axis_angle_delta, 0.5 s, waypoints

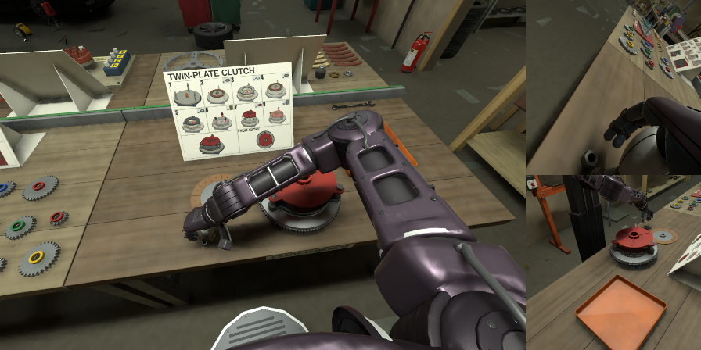R 376 87 899, 0 0 -100, 29 96 0, 30, tips 13 18 105, 20 60 105, 6 61 105, -8 34 55, -18 33 50. Base. Head -13 52. Camera 125 -18 1448, 60 -14 -79, -23 -97 0

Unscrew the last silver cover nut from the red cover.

position: 0.6 -6.6 10.8; rotation: 0.02 0.01 -1.00 9.7; thumb: 0.0 0.0 0.0; index: 0.0 0.0 0.0; middle: 0.0 0.0 0.0; ring: 0.0 0.0 0.0; little: 0.0 0.0 0.0
base: 0.0 0.0 0.0
